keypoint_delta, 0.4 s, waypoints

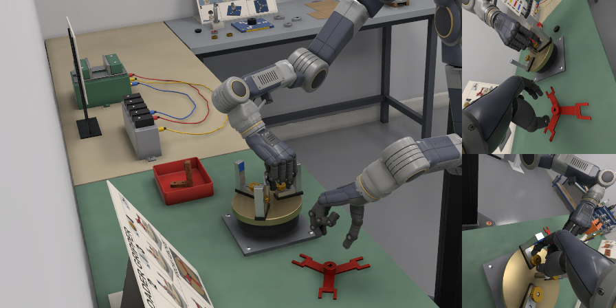R 59 713 1278, 1 100 0, 80 -1 -61, 1, tips 2 35 124, 27 58 126, 7 44 69, -10 41 62, -22 41 56. L 153 736 1086, -23 96 -14, 73 8 -67, 46, tips 15 -16 124, 24 -77 125, 6 -77 125, -10 -41 66, -22 -39 59. Base. Camera 1673, -3 44 90, 100 8 0

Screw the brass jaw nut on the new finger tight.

R500500500504500498497500503t512505498i493495497m500500499r500500500l500500500 L500500500503500497497500503t500500500i500500500r500500500l500500500 B500500500
